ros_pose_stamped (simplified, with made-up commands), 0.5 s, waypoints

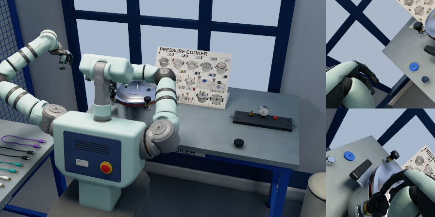R 467 150 1031, 1 0 -100, 100 -1 1, 18, tips 9 18 91, 16 59 92, 5 38 53. L 475 381 1140, 0 0 -100, -100 2 0, 28, tips 13 -11 91, 13 -67 92, 6 -37 62. Base. Camera -988 -570 1924, 81 26 -52, 30 -96 -1
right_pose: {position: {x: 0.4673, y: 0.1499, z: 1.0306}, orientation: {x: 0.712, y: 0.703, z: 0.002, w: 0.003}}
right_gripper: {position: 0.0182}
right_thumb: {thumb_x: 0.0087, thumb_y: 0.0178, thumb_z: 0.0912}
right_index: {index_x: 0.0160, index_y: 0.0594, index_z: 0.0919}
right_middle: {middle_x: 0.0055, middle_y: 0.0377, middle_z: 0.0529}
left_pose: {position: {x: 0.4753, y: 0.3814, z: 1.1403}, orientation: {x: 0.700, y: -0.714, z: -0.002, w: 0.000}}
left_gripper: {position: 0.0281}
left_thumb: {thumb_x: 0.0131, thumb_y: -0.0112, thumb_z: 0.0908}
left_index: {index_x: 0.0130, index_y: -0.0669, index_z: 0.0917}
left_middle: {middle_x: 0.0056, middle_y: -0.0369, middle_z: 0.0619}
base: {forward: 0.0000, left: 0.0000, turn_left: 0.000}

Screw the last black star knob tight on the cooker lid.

right_pose: {position: {x: 0.4677, y: 0.1476, z: 1.0300}, orientation: {x: 0.774, y: 0.633, z: 0.001, w: 0.004}}
right_gripper: {position: 0.0033}
right_thumb: {thumb_x: 0.0178, thumb_y: 0.0408, thumb_z: 0.0802}
right_index: {index_x: 0.0185, index_y: 0.0362, index_z: 0.0792}
right_middle: {middle_x: 0.0055, middle_y: 0.0377, middle_z: 0.0528}
left_pose: {position: {x: 0.4750, y: 0.3808, z: 1.1408}, orientation: {x: 0.700, y: -0.714, z: -0.002, w: -0.001}}
left_thumb: {thumb_x: 0.0138, thumb_y: -0.0113, thumb_z: 0.0908}
left_index: {index_x: 0.0129, index_y: -0.0668, index_z: 0.0917}
left_middle: {middle_x: 0.0056, middle_y: -0.0369, middle_z: 0.0620}
base: {forward: 0.0000, left: -0.0001, turn_left: 0.000}
